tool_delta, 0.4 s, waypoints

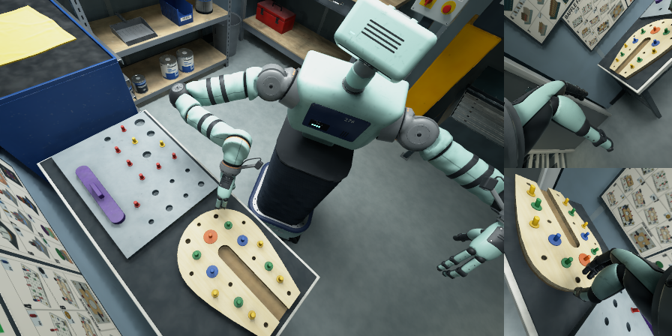R 4 698 312, 0 100 0, -36 0 -93, 27, tips 13 19 104, 17 59 106, 4 59 105. L 511 471 113, 0 100 0, 71 0 70, 81, tips 13 10 103, 18 -89 104, 3 -90 105. Base. Camera 794, 11 84 54, 99 -13 0

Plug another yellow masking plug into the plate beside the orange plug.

R349436498500499528500t500500500 L500500500500500500500 B500500500
